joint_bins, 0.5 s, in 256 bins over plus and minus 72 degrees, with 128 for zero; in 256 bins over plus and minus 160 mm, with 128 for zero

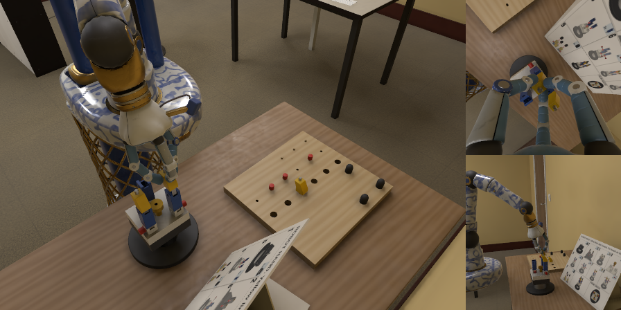R joints 54 6 32 120 10 39 33, 459 -134 218, 31 4 -95, 44 -89 11, 13, tips 0 -18 147, 8 4 143, -14 8 147. Torso joints 571. Base. Camera 873 -322 704, -54 45 -71, 66 75 -2

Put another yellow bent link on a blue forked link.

137 131 138 130 124 124 131 0 128 128 128 129 128 129 129 128 127 128 128 128 128
